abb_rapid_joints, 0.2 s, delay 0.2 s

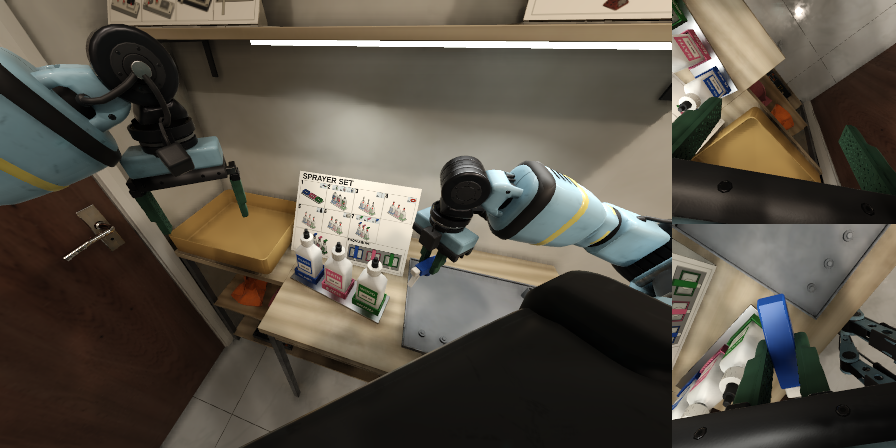R joints 63 73 -46 128 86 -102 -46, 337 -351 242, 0 0 -100, -99 -11 0, 21. L joints 109 16 -72 84 -84 111 -110, 467 60 404, 0 0 -100, 0 100 0, 110. Torso joints 504. Base. Camera 110 -32 639, 71 -28 -65, -37 -93 0
T_ROB_R: MoveAbsJ [62.9,73.1,-46.4,127.9,86.1,-101.7,-45.9], vmax, fine, tool0;
T_ROB_R: g_MoveTo 20.9;
T_ROB_L: MoveAbsJ [108.6,16.5,-71.8,83.9,-84.4,110.8,-110.3], vmax, fine, tool0;
T_ROB_L: g_MoveTo 110.0;
Set_torso [504.0];
Set_base [0.0,0.0,0.0];

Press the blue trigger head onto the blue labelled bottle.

T_ROB_R: MoveAbsJ [82.8,52.2,-65.1,111.9,84.0,-104.0,-52.8], vmax, fine, tool0;
T_ROB_R: g_MoveTo 0.2;
T_ROB_L: MoveAbsJ [108.3,16.5,-71.9,83.7,-84.5,110.7,-110.5], vmax, fine, tool0;
Set_torso [505.2];
